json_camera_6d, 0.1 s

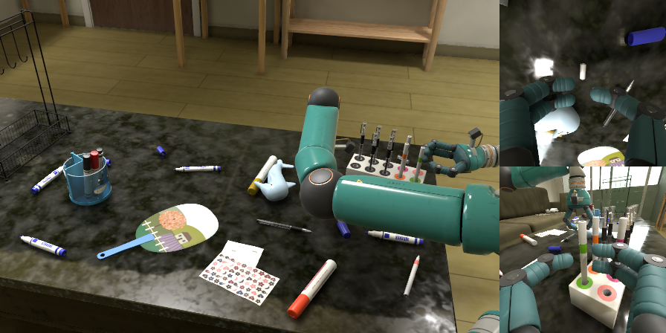R 450 -15 1284, -99 7 -11, -13 -57 81, 22, tips 0 -20 130, 12 19 131, -12 19 131. L 168 50 1266, 0 83 56, -3 56 -83, 18, tips 0 18 129, 12 -17 131, -12 -17 131. Base. Camera 1277, 0 -82 -57
{"right": {"position": [0.450, -0.015, 1.284], "rotation": [0.007, -0.817, -0.577, -0.128, -0.573, 0.810], "gripper": 0.022, "thumb": [0.000, -0.020, 0.130], "index": [0.012, 0.019, 0.131], "middle": [-0.012, 0.019, 0.131]}, "left": {"position": [0.168, 0.050, 1.266], "rotation": [1.000, 0.018, -0.025, -0.031, 0.563, -0.826], "gripper": 0.018, "thumb": [0.000, 0.018, 0.129], "index": [0.012, -0.017, 0.131], "middle": [-0.012, -0.017, 0.131]}, "base": [0.000, 0.000, 0.000]}

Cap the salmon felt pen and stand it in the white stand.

{"right": {"position": [0.468, -0.048, 1.263], "rotation": [0.007, -0.817, -0.576, -0.130, -0.572, 0.810], "gripper": 0.022, "thumb": [0.000, -0.020, 0.130], "index": [0.012, 0.019, 0.131], "middle": [-0.012, 0.019, 0.131]}, "left": {"position": [0.168, 0.050, 1.266], "rotation": [1.000, 0.019, -0.025, -0.031, 0.563, -0.826], "gripper": 0.018, "thumb": [0.000, 0.019, 0.129], "index": [0.012, -0.017, 0.131], "middle": [-0.012, -0.017, 0.131]}, "base": [0.000, 0.000, 0.000]}
